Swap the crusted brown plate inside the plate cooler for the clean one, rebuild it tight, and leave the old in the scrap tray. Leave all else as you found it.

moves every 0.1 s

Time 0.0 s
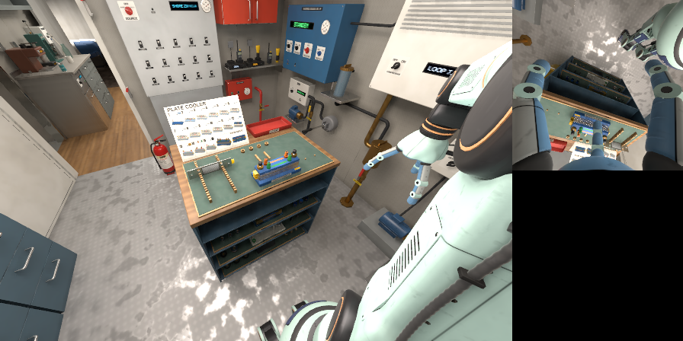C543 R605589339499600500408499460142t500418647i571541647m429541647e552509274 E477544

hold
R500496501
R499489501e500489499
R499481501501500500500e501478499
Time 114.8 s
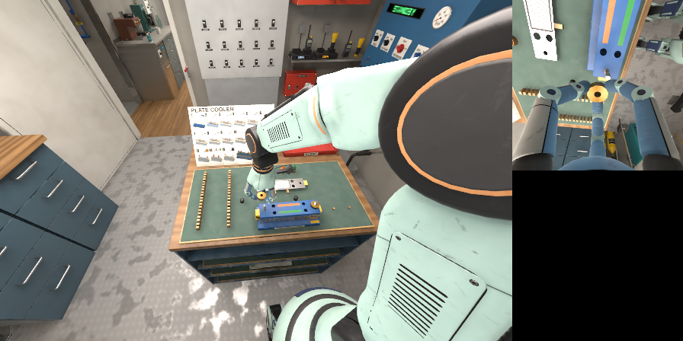C548 R505626336500600499463499407025t500479646i518510646m482510646e538512276 E495549

R488500520500548501500
R488500520500548501500i479491489m519488489
R488500520500547500500
R487500520500548500500
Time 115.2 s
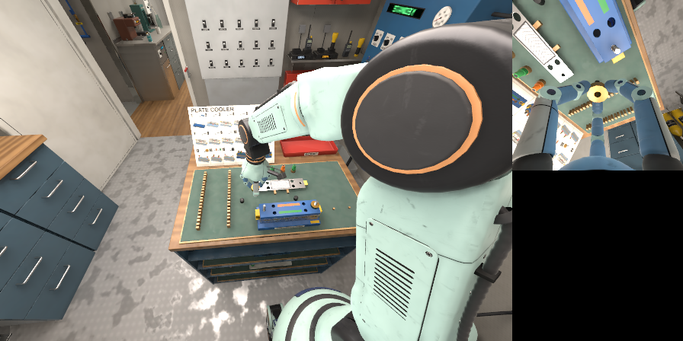C548 R500626344499600499411499454025t500479646i518510646m482510646e535515282 E495549

R487500520501548500500
R488500519501548500500
R488500519500548501500
R487500520500548501500
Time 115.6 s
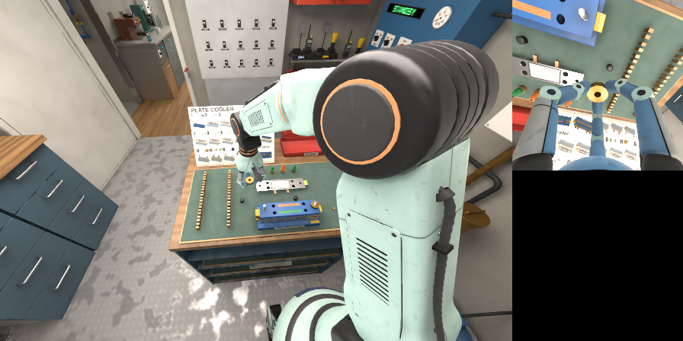C548 R495626353499600500403499525025t500479646i518511646m482510646e531520288 E495549

R488501520500548500500
R488501520500548500500
R488501520500548501500
R488503519500546501500
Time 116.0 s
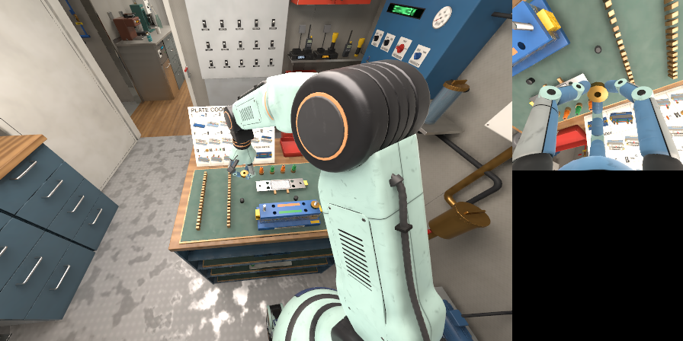C548 R489627362500600500444500583025t500479646i518511646m482510646e527525295 E495549

R489507517500541500500
R492516512500530500500
R495525507500519500500
R498534503500510500500i480489489m520489489
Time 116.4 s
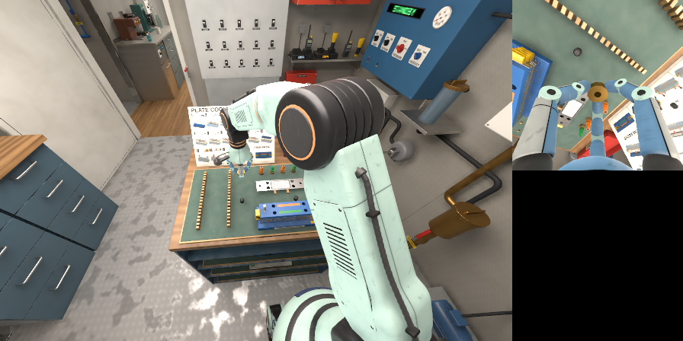C548 R486633367500600499488501599025t500479646i518511646m482510646e523532301 E495549

R500540501
R501542500501500501500
R500541500
R500536499
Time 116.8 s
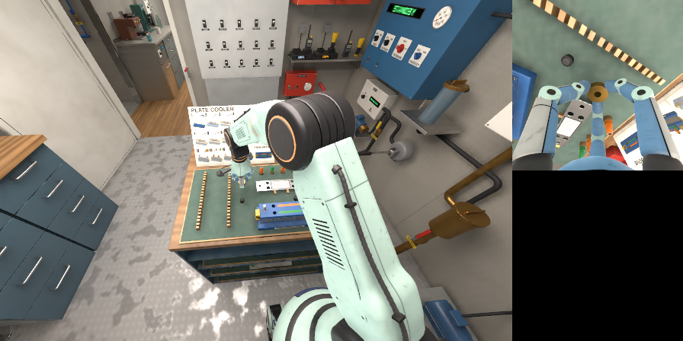C548 R485651368500600499491501600025t500479646i518510646m482510646e520539307 E495549

R500529499
R500518500
R500508500
R500504500
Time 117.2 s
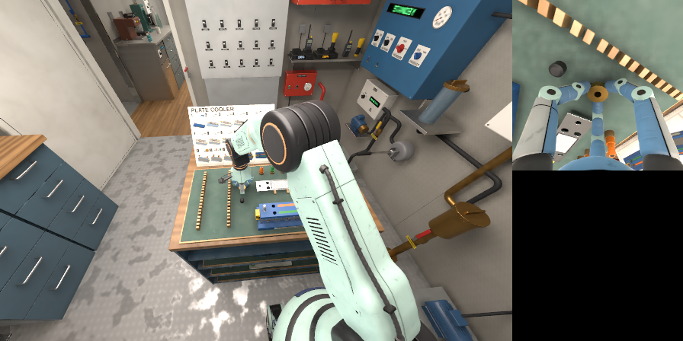C548 R485660368500600500491500600025t500479646i518510646m482510646e518543310 E495549

R500504499
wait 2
R500502500t500508497i489494495m510494495
Rt500499500i499500500m501500500
Rt500498500i502501500m498501500
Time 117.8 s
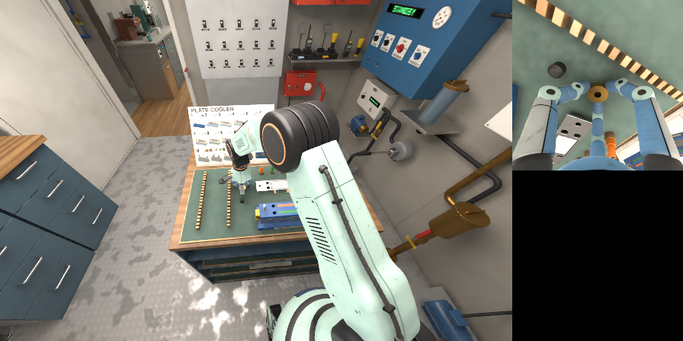C548 R485661368499600500491500600028t500478646i519511647m481511647e518543310 E495549

Rt500496500i503502500m497502500
Rt500493500i506504500m493504500
Rt500492500i507505500m492504500
Rt500492501i507505501m492504501
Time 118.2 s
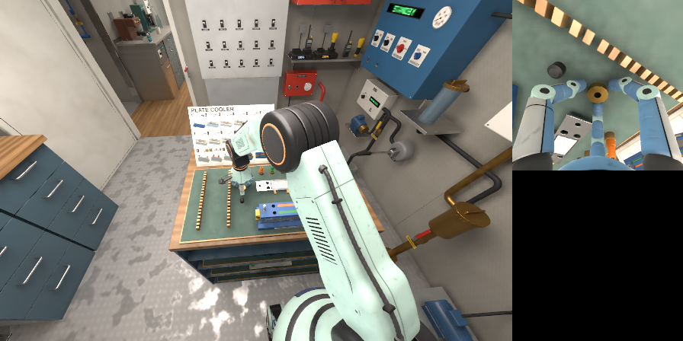C548 R485661368499600500491500600040t500471646i524514646m476514646e518543310 E495549

Rt500494501i506504501m494503501
Rm496503501
Rt500502499i496498499m503498499
Rt500510497i487492495m513493496
Rt500516494i479488491m520489491
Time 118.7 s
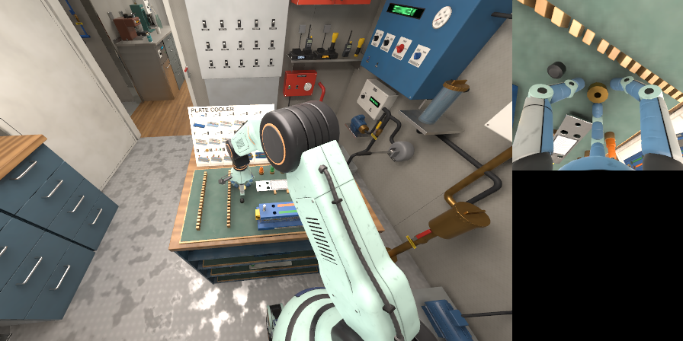C548 R485661368499600500491500600038t500472645i523513645m477513645e518543310 E495549

Rt500514495i482490492m518490492
R500491500t500493503i509505504m491505504
R500477500t500492504i511507505m489507505
R500465500t500491504i512507504m489507504
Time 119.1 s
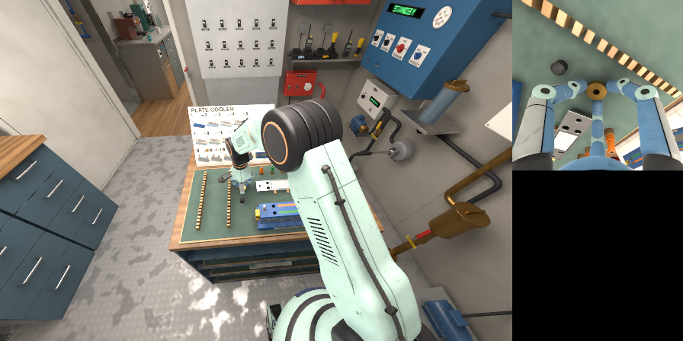C548 R485657368499600500491500600038t500472646i523513646m477513646e519541309 E495549

R500459500t500497501i505503501m496503501
R501457500t500501499i500500499m501500499
R502458499t500502499i498499499m502499499
R508465497
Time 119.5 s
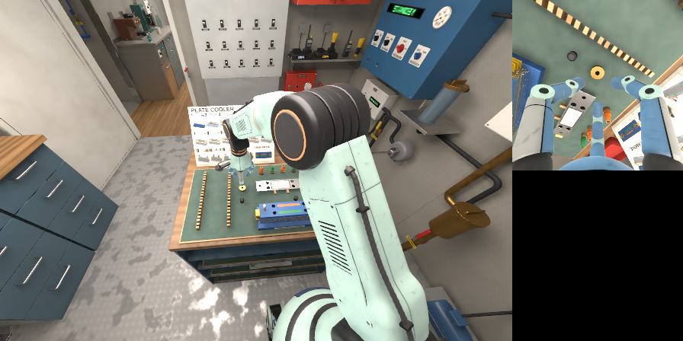C548 R486638368499600500491500600045t500470647i527516647m473516647e523533302 E495549

R516473493i499499500m501499500
R527481488
R538491483
R545497480
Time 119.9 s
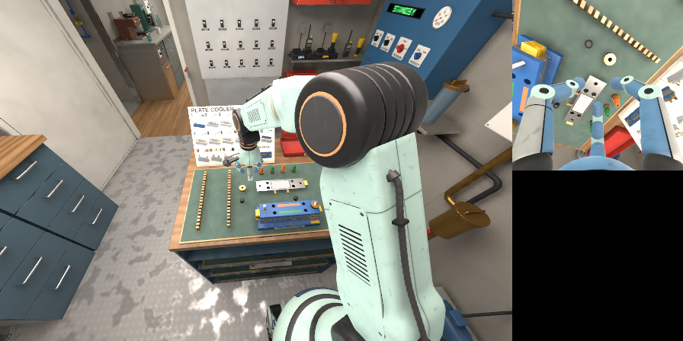C548 R497630363499600500490500600044t500470647i526515647m474515647e530524295 E495549

R547499479
R547499478
R547500478
R548500478
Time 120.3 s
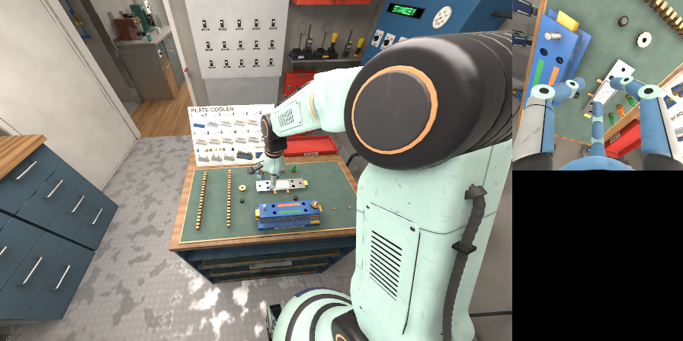C548 R518630353499600500491500600043t500470647i526515647m474515647e540517287 E495549

R548500478
R548499479
R548499479
R547500479
